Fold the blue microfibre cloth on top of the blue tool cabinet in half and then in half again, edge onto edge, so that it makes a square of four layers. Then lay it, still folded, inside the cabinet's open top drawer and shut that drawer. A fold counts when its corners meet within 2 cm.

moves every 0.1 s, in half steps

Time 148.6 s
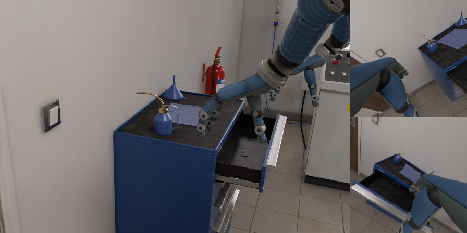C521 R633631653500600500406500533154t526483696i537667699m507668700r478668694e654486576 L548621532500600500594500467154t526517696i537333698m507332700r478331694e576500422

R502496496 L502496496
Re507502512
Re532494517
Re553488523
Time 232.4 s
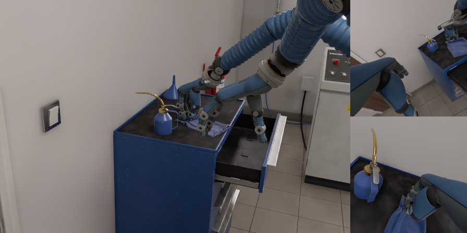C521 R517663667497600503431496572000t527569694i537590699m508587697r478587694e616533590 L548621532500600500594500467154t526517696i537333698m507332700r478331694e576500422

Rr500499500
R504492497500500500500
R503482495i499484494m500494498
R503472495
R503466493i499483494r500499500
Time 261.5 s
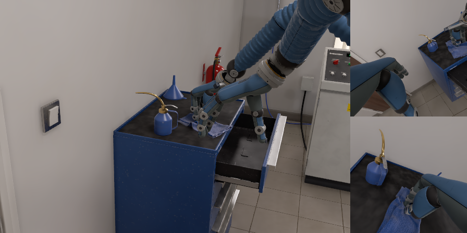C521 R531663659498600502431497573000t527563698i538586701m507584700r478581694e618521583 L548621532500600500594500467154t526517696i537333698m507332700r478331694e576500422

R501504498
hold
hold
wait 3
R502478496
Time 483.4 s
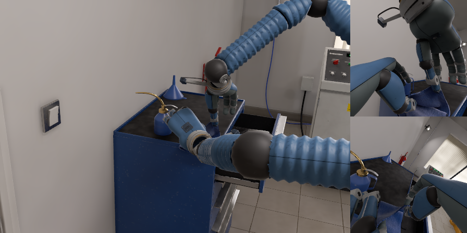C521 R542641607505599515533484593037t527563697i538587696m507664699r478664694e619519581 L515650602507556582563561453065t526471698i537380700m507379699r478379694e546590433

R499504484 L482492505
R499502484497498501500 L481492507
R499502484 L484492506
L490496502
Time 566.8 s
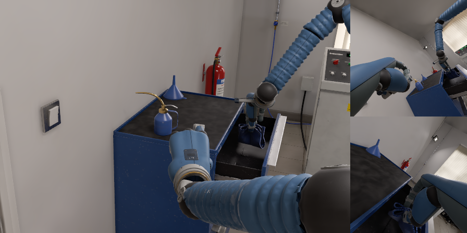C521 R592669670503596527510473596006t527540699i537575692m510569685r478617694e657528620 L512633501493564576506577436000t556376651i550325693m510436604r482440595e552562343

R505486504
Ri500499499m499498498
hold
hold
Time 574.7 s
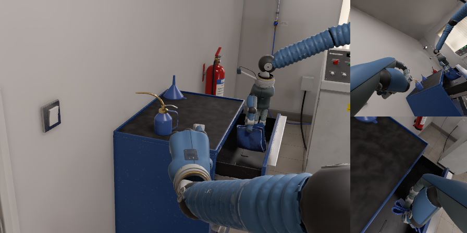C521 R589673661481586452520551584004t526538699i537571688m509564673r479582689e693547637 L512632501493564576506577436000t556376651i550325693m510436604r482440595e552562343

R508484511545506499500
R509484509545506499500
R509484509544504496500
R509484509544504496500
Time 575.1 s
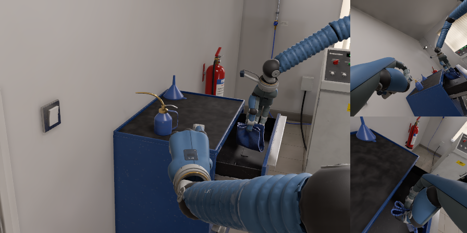C521 R590671665479595478523527593004t526538699i537571688m509564673r479582689e689537633 L512633501493564576506577436000t556376651i550325693m510436604r482440595e552562343

R509486509542502491500
R507488508543502487500
R505490509543500485500
R505492509543500483500
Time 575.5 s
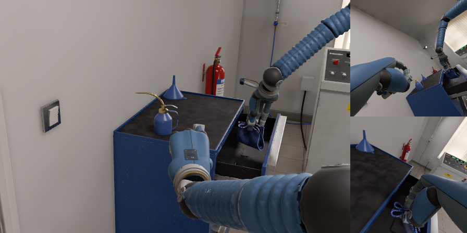C521 R592669668485599504525500597003t526538699i537571688m509564673r479582689e676529628 L512633501493564576506577436000t556376651i550325693m510436604r482440595e552562343

R505492509542500482500
R507492508541500484500
R506492507543500485500
R506494505543500485500
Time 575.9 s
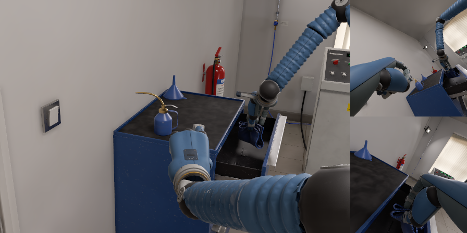C521 R593668672494595529523473593003t526538699i537571688m509564673r479582689e658528621 L512633501493564576506577436000t556376651i550325693m510436604r482440595e552562343

R505498504543500485500
R504502502543502485500
R504504502543502485500
R504506502543500485500
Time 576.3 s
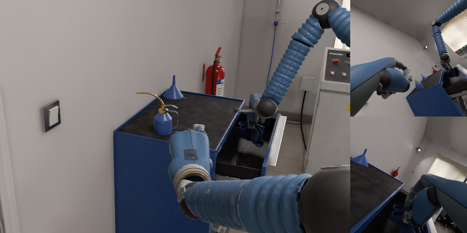C521 R594668674503585553520448583003t526538699i537571688m509564673r479582689e638534613 L512633501493564576506577436000t556376651i550325693m510436604r482440595e552562343

R502508501540500485500
R503514499535500487500
R502524496524500491500
R503536495513500495500e456572486
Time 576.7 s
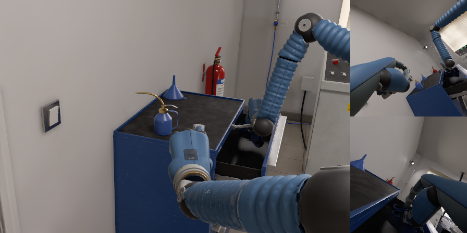C521 R594670675509571570515430570003t526538699i537571688m509564673r479582689e623547606 L512633501493564576506577436000t556376651i550325693m510436604r482440595e552562342

R499540488508500497500e468564492
R497538483
R494534475 L501498498
R493528472
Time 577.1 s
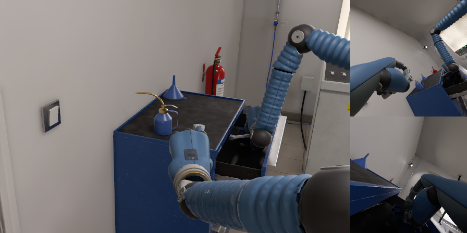C521 R593677673510568572514427567003t526538699i537571688m509564673r479582689e618556605 L512633501493564576506577436000t556376651i550325693m510436604r482440595e552562342

R495524469
R492520470
R493520468
R490518469
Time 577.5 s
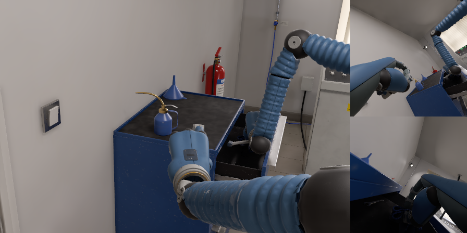C521 R592682668510568572514427567003t526538699i537570688m509564673r479582689e615560602 L512633501493564576506577436000t556376651i550325693m510436604r482440595e552561343

R492514470
R492512470497500501500
R492508470
R493508472
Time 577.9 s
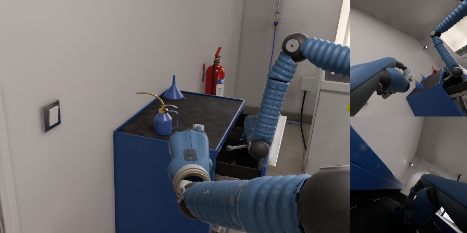C521 R590685663510569572515428567003t526538699i537570688m509564673r479582689e613563600 L512633501493564576506577436000t556376651i550325693m510436604r482440595e552561343

R493508472
R494508475497500501500
hold
hold
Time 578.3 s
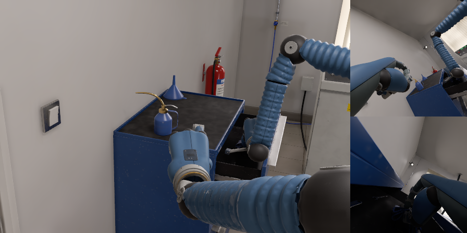C521 R588687659509570571515428568003t526538699i537570688m509564673r479582689e611564599 L512633500493564576506577436000t556376651i550325693m510436604r482440595e552561343

hold
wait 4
R503498499
hold
hold
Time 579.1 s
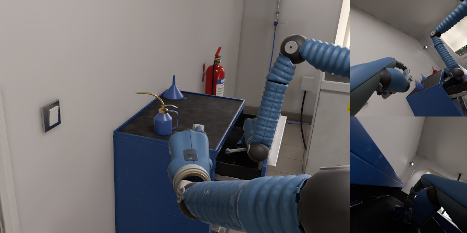C521 R589687659509570571515429569003t526538699i537570688m509564673r479582689e611564599 L512633500493564576506577436000t556376651i550325693m510436604r482440595e552562343

R500502500495500502500
R501506498489500504500
R499512497484500506500
R501514498483500508500
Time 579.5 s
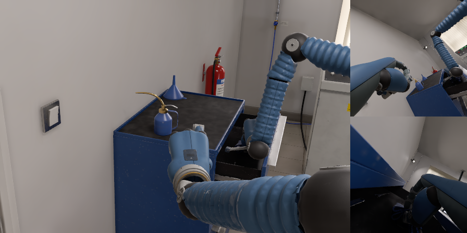C521 R588689658508575566517434573003t526538699i537570688m509563672r479582689e613563601 L512633500493564576506577436000t556376651i550325693m510436604r482440595e552562343

R501514498481500507500
R501510498480500506500i500497498
R502508496481500507500
R500504496484498506500
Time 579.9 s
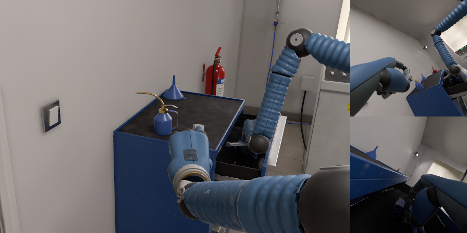C521 R588692658505582557519443580003t526538699i537570687m509563672r479582689e618559605 L512633501493564576506577436000t556376651i550325693m510436604r482440595e552562343

R502502496
hold
hold
R501496498
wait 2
R503492499
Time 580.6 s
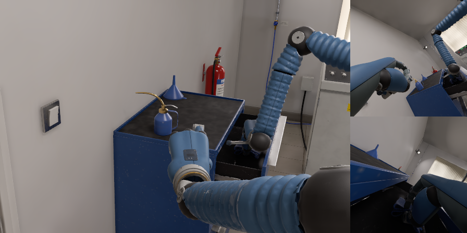C521 R588693657503583555519445582003t526538699i537570687m509563672r479582689e620557606 L512633501493564576506577436000t556376651i550325693m510436604r482440595e552561343

R502488501
R502484501
R502484501
hold
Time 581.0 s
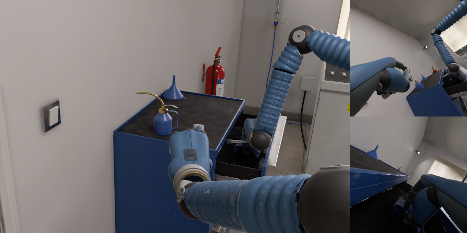C521 R588691658503583555519445582003t526538699i537570687m509563672r479582689e620556607 L512633501493564576506577436000t556376651i550325693m510436604r482440595e552561343

hold
hold
Rt498490500
hold
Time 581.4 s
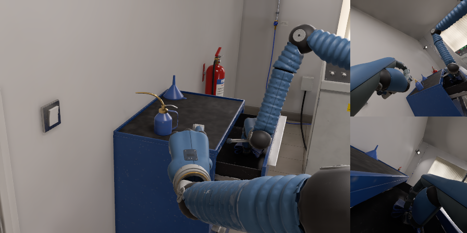C521 R588691658503583555519445582007t525533699i537569686m509563672r479582689e620556607 L512633501493564576506577436000t556376651i550325693m510436604r482440595e552562343

Rt498490500i499498498
Rt498490500
Rt499493500i500499499
Ri500498499
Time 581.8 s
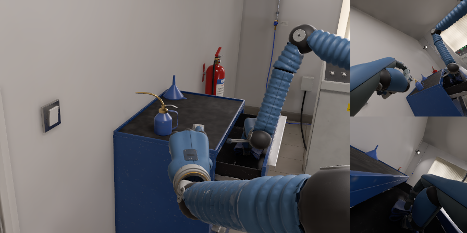C521 R588691658503583555519445582017t523522699i536567685m509563672r479582689e620556607 L512633501493564576506577436000t556376651i550325693m510436604r482440595e552561343

hold
Rt500499500i500499499
hold
Ri500500499
hold
Ri500499499
Ri500499499
hold
R503496504i500499499
R506494507i500499499
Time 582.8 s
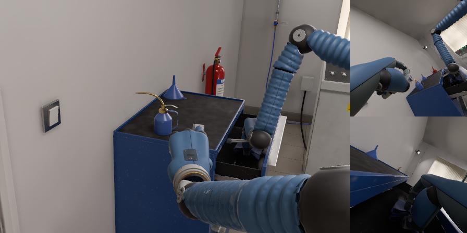C521 R588691658503583555519445582017t523521699i536564682m509563672r479582689e620556607 L512633500493564576506577436000t556376651i550325693m510436604r482440595e552561343

R507494512
R507492512i500499499
hold
hold
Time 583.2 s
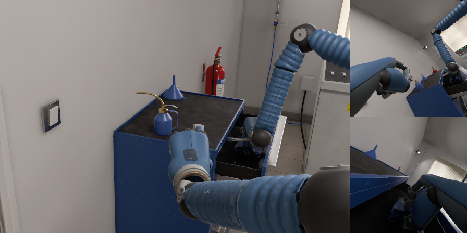C521 R589690660503583555519445582016t523521699i537563681m509563672r479582689e622555608 L512633501493564576506577436000t556376651i550325693m510436604r482440595e552561343

Ri500500499
hold
Ri500500499
Rt501510500i499499499
hold
Rt501510500
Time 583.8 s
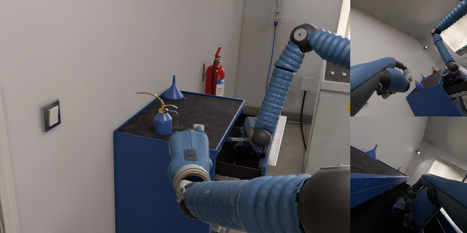C521 R589690660503583555519445582008t524529699i536562679m509563672r479582689e621555608 L512633501493564576506577436000t556376651i550325693m510436604r482440595e552561343

Rt501509500i500500499
Rt501508499
Rt501508500
Rt501507500
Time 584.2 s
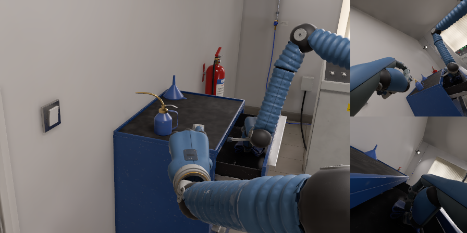C521 R589690660503583555519445582002t525536699i536563679m509563672r479582689e621555608 L512633501493564576506577436000t556376651i550325693m510436604r482440595e552561343

hold
hold
hold
R505486509495502502500
R508476517487502505500
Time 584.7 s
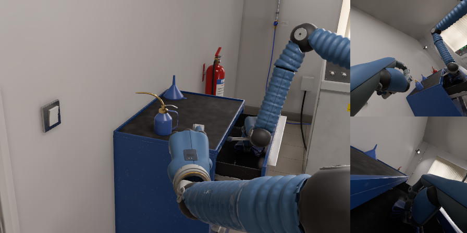C521 R589690661503584554520446582000t525537700i536564679m509563672r479582689e622555608 L511633501493564576506577436000t556376651i550325693m510436604r482440595e552562343

R511464527479500508500
R512460530473500510500
R514458535468500512500
R515458538463500514500
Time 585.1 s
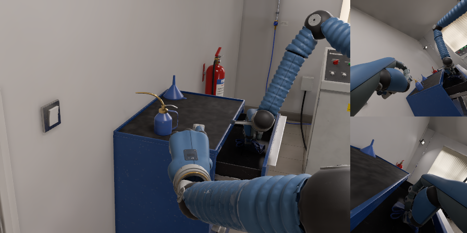C521 R590684666498592539523462590000t525538700i536564679m509563672r479582689e636544616 L512632501493564576506577436000t556376651i550325693m510436604r482440595e552561343

R518458542460500515500
R516460541459500516500e643462558
R516460536459500516500e639478552
R512462530459500516500e632492544
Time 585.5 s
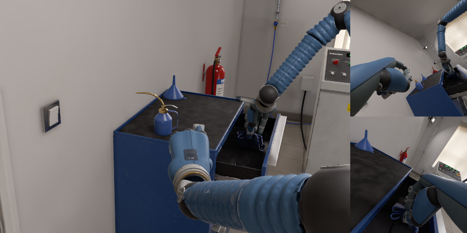C521 R593679671489598514525489596000t525538700i536564679m509563672r479582689e663535626 L512633501493564576506577436000t556376651i550325693m510436604r482440595e552562343

R511460525460500515500e618500535
R509464519460500515500
R506466511460500515500
R503470504459500516500
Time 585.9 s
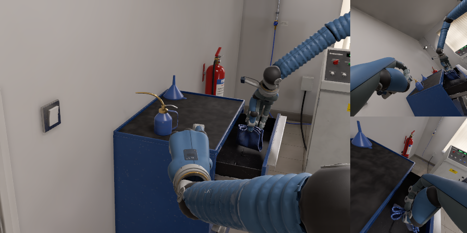C521 R593673673481597488524517596000t525538700i536563679m509563672r479582689e685536632 L512633501493564576506577436000t556376651i550325693m510436604r482440595e552561343

R500474491459500516500
R497476483459502516500
R494480475460500515500
R491484472460500515500
